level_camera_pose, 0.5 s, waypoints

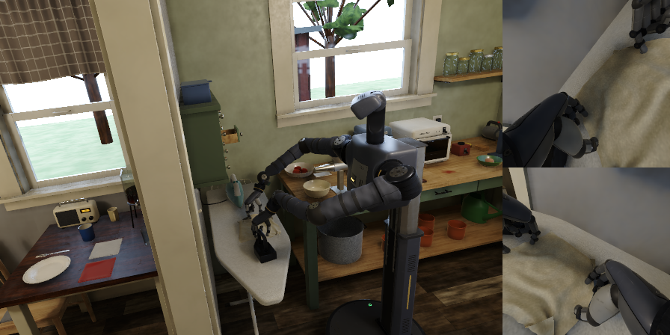R -69 897 1578, 13 94 -32, -93 1 -36, 28, tips 15 17 124, 15 77 125, 7 44 74, -10 40 66, -21 39 59. L -39 896 1379, 0 99 -12, 100 -1 -2, 28, tips 15 -17 124, 15 -76 126, 6 -44 74, -10 -40 66, -22 -39 59. Camera 1794, -4 36 93, 99 10 0
R483724645513594468407501464028t500500500i500500500m500500500r500500500l500500500 L490724595500599488600499498028t500500500i500500500m500500500r500500500l500500500

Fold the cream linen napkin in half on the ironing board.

R482727645513594468407501464028t500501501 L490726595500599488600499499027i500499500
